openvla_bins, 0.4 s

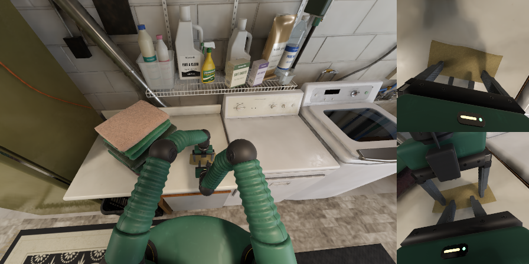R 37 208 893, -1 -24 97, 100 -3 0, 42. L 34 192 921, 2 66 75, 100 -3 0, 108. Base. Head 2 49. Camera 837, -2 -66 -76

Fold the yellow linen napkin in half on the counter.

128 128 128 128 128 128 98 128 111 131 128 128 128 251 128 128 128 128 128
